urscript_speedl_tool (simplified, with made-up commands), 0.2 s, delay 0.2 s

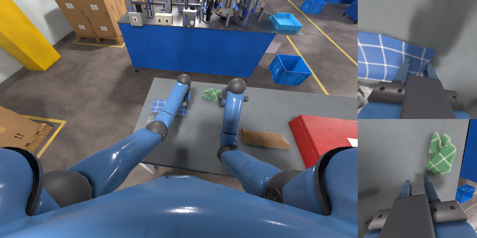R 271 588 492, 4 93 36, 12 -36 92, 35. L 28 668 526, -1 100 1, 99 1 -13, 42. Base. Head 0 58. Camera 1482, 0 85 53, 100 0 0

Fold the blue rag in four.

right: speedl(in_tool([0.000, 0.000, 0.000, 0.00, 0.00, 0.00]), a=5)
right: rq_move(159)
left: speedl(in_tool([0.001, -0.012, -0.005, -0.01, -0.03, 0.00]), a=5)
left: rq_move(180)
set_base([0.000, 0.000, 0.00])
set_head([0.00, 0.00])
